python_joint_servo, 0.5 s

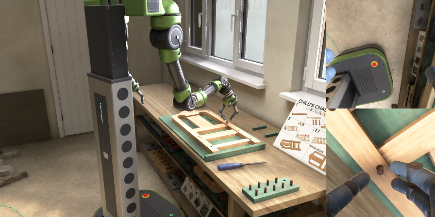R joints -9 16 85 -28 -79 -123, 602 -175 75, -2 9 -100, -68 73 8, 24, tips 0 -21 145, 12 20 147, -12 20 147. L joints 58 -20 130 39 -97 111, 276 401 115, -1 0 -100, 94 -35 -1, 111, tips 0 65 146, 12 -63 147, -12 -63 147. Torso joints 601. Base. Camera -853 -1361 774, 59 74 -32, 78 -63 -3
right.servo_j([-0.159, 0.277, 1.484, -0.487, -1.372, -2.144])
right.gripper.move(0.024)
right.move_thumb(0.000, -0.021, 0.145)
right.move_index(0.012, 0.020, 0.147)
right.move_middle(-0.012, 0.020, 0.147)
left.servo_j([1.005, -0.354, 2.261, 0.682, -1.700, 1.939])
left.gripper.move(0.111)
left.move_thumb(0.000, 0.065, 0.146)
left.move_index(0.012, -0.063, 0.147)
left.move_middle(-0.012, -0.063, 0.147)
torso.move(0.601)
base.move(0.000, 0.000, 0.000)

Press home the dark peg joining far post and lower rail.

right.servo_j([-0.162, 0.274, 1.433, -0.493, -1.325, -2.116])
left.servo_j([1.005, -0.354, 2.260, 0.682, -1.699, 1.938])
base.move(0.000, 0.000, 0.001)
